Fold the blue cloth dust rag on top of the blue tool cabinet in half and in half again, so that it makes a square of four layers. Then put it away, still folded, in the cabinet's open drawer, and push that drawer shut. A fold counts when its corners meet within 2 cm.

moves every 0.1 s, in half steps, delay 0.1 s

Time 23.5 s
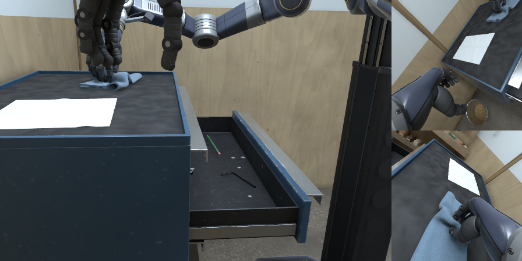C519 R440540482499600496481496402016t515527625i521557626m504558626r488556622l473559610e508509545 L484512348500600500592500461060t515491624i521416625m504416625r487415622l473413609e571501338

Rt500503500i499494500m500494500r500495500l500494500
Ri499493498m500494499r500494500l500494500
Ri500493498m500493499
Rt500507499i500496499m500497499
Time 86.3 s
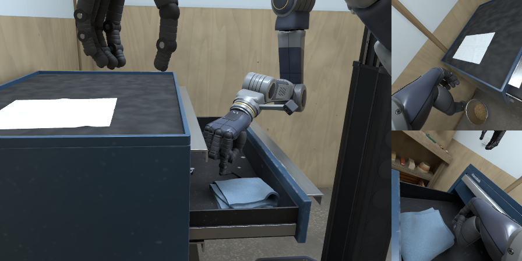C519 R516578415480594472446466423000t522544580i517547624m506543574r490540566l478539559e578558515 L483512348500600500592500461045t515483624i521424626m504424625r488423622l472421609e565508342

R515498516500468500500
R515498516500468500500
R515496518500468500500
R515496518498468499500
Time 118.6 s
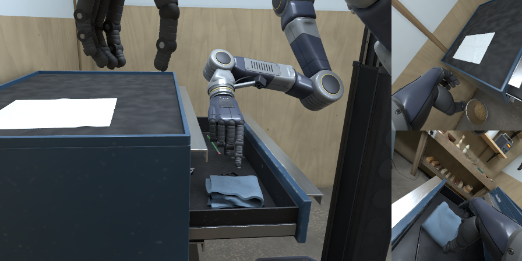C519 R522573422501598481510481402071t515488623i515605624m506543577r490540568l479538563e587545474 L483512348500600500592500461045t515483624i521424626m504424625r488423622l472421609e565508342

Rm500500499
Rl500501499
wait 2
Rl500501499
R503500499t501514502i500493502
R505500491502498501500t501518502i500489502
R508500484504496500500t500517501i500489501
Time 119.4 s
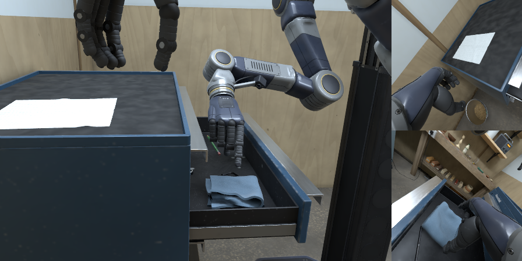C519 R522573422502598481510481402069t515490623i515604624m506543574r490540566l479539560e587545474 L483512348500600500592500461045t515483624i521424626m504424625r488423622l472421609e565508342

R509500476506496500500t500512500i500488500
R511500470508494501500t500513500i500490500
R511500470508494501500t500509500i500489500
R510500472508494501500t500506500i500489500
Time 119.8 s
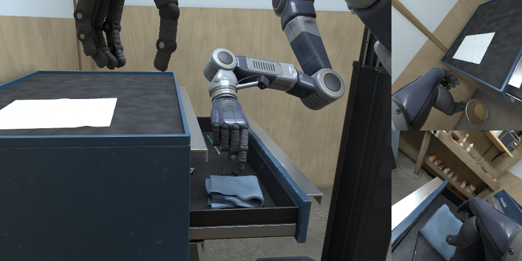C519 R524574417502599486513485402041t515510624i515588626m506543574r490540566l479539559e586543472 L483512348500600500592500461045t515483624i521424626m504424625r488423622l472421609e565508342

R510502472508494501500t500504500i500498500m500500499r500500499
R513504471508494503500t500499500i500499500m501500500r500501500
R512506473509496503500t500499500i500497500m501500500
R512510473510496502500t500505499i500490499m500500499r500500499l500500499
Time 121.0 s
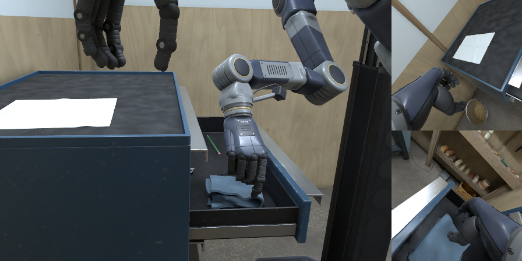C519 R529581402499600504520505402029t515517624i515577625m506543574r490540566l478539560e585538465 L483512348500600500592500461045t515483624i521424626m504424625r488423622l472421609e565508342

hold
R501504503
R500510504498500499500
R502514507
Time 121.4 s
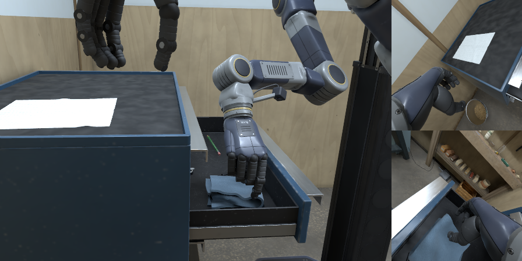C519 R529581402499600505520505402029t515517624i515577625m506543574r490540566l478539560e585538465 L483512348500600500592500461045t515483624i521424626m504424625r488423622l472421609e565508342

R502518507
R502518507
R500516506
R500512504
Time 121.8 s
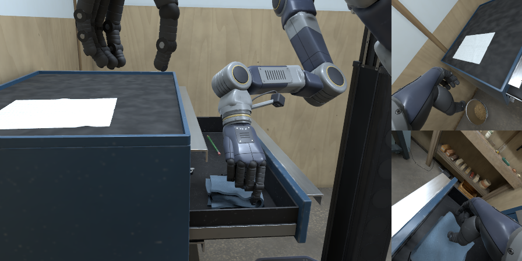C519 R529585403500600504520504402029t515517624i515577625m506543574r490540566l478539560e585539466 L483512348500600500592500461045t515483624i521424626m504424625r488423622l472421609e565508342

R500508504
hold
hold
hold
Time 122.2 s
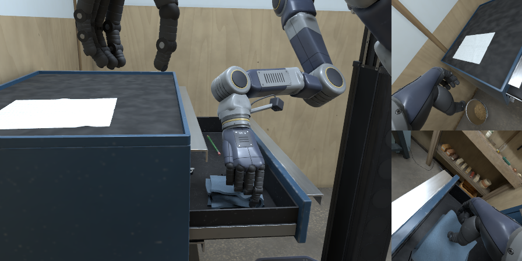C519 R529587404500600504520504402029t515517624i515577625m506543574r490540566l478539560e585540467 L483512348500600500592500461045t515483624i521424626m504424625r488423622l472421609e565508342

R504500506501500503500t500506500i500495500
R503500510
R502498511494500500500
R500496513484500496500t500505500i500496500
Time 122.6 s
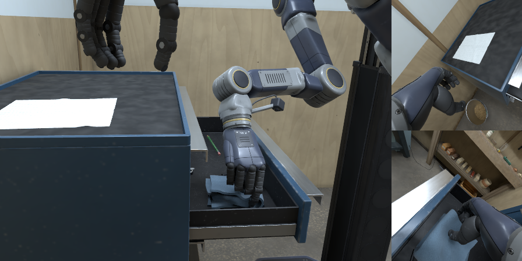C519 R529587405499600504520505402022t515521625i515573625m506543574r490540566l478539560e585540468 L483512348500600500592500461045t515483624i521424626m504424625r488423622l472421609e565508342

R500496513478500496500t500504500i500496500
R499496515476500495500t500504500i500496500e502518524
R499494515472500494500t500504500i500496500
R499496515470500493500t500504500i500496500
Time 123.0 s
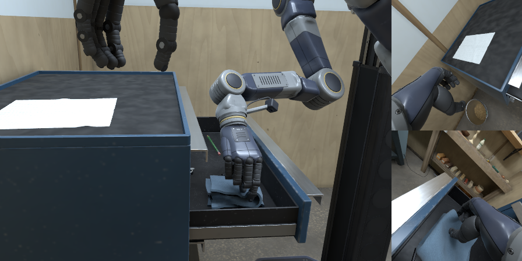C519 R529586407502599488520488403016t515526625i516569625m506543574r490540566l478539560e586543472 L483512348500600500592500461045t515483624i521424626m504424625r488423622l472421609e565508342

R499498515474500495500t500505500i500496500
R500500513478500496500t500505500i500495500
R500500513482500498500t500504500i500495500
R500500513482500496500t500505500i500495500
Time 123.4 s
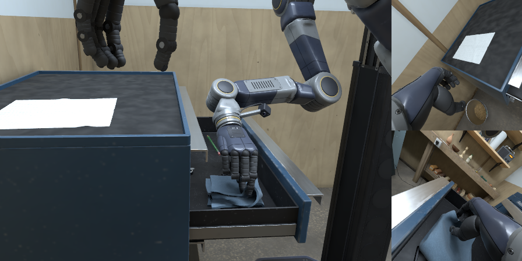C519 R528586409505595470519469407008t515531625i516564625m506543574r490540566l478539560e587546477 L483512348500600500592500461045t515483624i521424626m504424625r488423622l472421609e565508342

R500500511481500495500t499505500i500495500
R498502510480500497500t499505500i500495500
Rt499505500i500495500
R503500503496500499500t500505500i500495500
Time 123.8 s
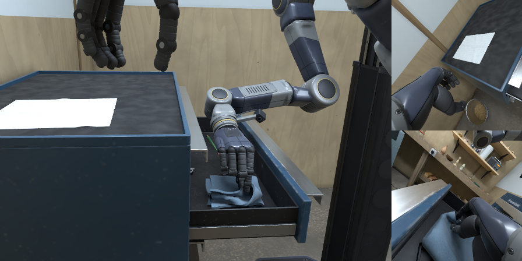C519 R528586410508590457518457412000t515537625i516558626m506543574r490540566l478539560e587548480 L483512348500600500592500461045t515483624i521424626m504424625r488423622l472421609e565508342

Rt500505500i500495500
R501500503t500506500i501494500
Rt500507499i501493498
Rt500508499i501491498
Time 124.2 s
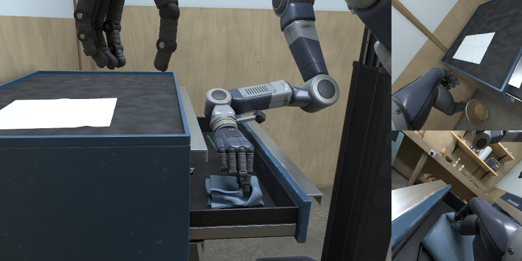C519 R528586410508590457518456412000t514539626i516556627m506543574r490540566l478539560e587548480 L483512348500600500592500461045t515483624i521424626m504424625r488423622l472421609e565508342

Rt501508497r500500499
Rt501513496i502489497m500500498r500500498l501500498
Rt501518494i503482493m500500497r500500497
Rt502519494m500500497r500500497l501500497
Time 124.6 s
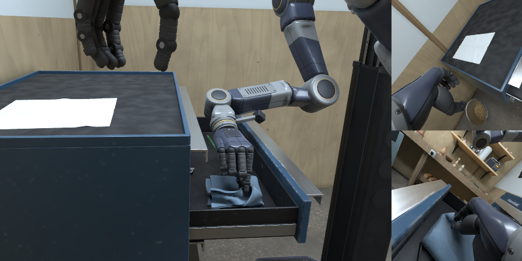C519 R528586410508590457518456412000t515539626i516554626m506543573r490540565l479539559e587548480 L483512348500600500592500461045t515483624i521424626m504424625r488423622l472421609e565508342

Rm500500497r500500497
Rm500500497r500500497l501500497
Rm500500497r500500497
Rm500500497r500500497l500500498
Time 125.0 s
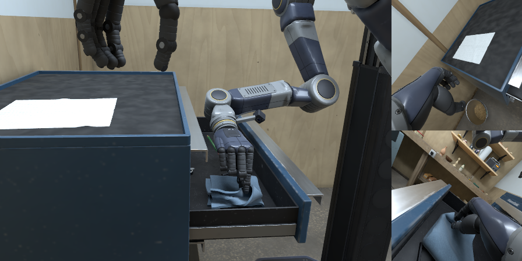C519 R528586410508590457518456412000t514540626i516555626m506544570r490540562l479539556e587548480 L483512348500600500592500461045t515483624i521424626m504424625r488423622l472421609e565508342

Rm500500497r500500497l500500498
R504496501502500501500m500500497l500500498
R504494501504498501500m500500497r500501498l500501498
R504490500506498502500m500500497l500501498
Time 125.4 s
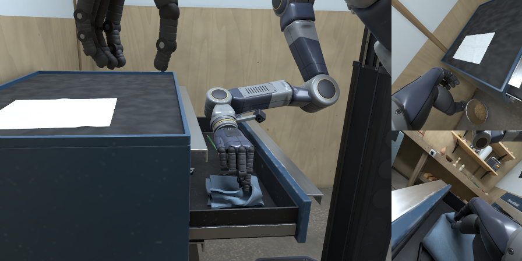C519 R528586410508590458518457411000t515540626i516555626m506544565r491540558l479540553e587548480 L483512348500600500592500461045t515483624i521424626m504424625r488423622l472421609e565508342

R504486500510498502500m500501498r499501498
R507484498510494502500m500501498r499501499l500501499
R509486499506492502500m500501499
R509488499504490501500r500502499l500501499
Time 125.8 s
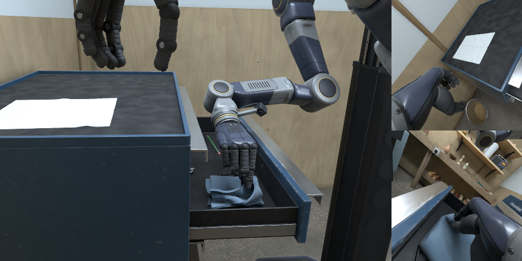C519 R529583410508593464521463410000t515540626i516555626m506545563r490541557l478541551e586547478 L483512348500600500592500461045t515483624i521424626m504424625r488423622l472421609e565508342

R509490499502488501500
R509494499500490500500
R509496499500492500500
hold
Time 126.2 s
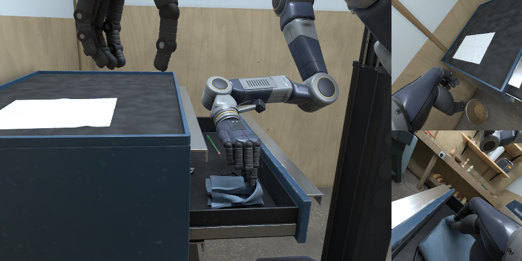C519 R531582409511593466529464411000t515540626i516555626m506545563r490543556l478542551e585547477 L483512348500600500592500461045t515483624i521424626m504424625r488423622l472421609e565508342

R504498501
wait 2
R503498499
R503498497500498500500
R505498493
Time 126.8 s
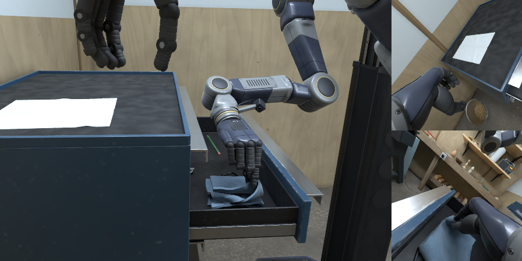C519 R531581409511593466529464411000t515540626i516555626m506545563r490543556l478542551e585547476 L483512348500600500592500461045t515483624i521424626m504424625r488423622l472421609e565508342

R505498491498498499500
R505498491
R505498491
R505498493
